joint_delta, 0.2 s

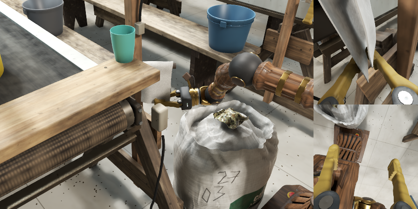R joints 132 36 86 101 127 103 -111, 375 -144 958, 0 0 -100, 0 -100 0, 100. L joints 98 12 30 73 39 86 140, 657 338 678, 64 76 -10, 77 -64 0, 2. Torso joints 136. Camera -31 983 1344, 59 -55 -59, -68 -74 1

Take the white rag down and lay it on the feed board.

L500500500500500500500504
